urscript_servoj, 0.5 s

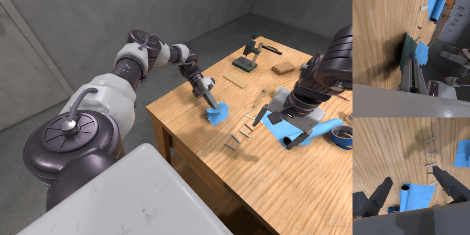R joints 129 -13 -140 89 -30 39 -164, 512 51 126, 0 0 -100, 0 100 0, 104. L joints 81 48 -111 56 -46 76 -72, 530 266 39, -11 -91 -40, -5 -39 92, 2. Torso joints 771. Camera 107 59 555, 41 45 -79, 74 -67 0
servoj([2.2454, -0.2282, -2.4496, 1.5449, -0.5244, 0.6743, -2.8699]) # right
rq_move(0) # right
servoj([1.4117, 0.8422, -1.9422, 0.9821, -0.8036, 1.3200, -1.2602]) # left
rq_move(251) # left
set_torso([0.771])

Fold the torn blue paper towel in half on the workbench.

servoj([1.5351, 0.8442, -2.0783, 1.0443, -0.8561, 1.0783, -1.2776]) # left
rq_move(226) # left
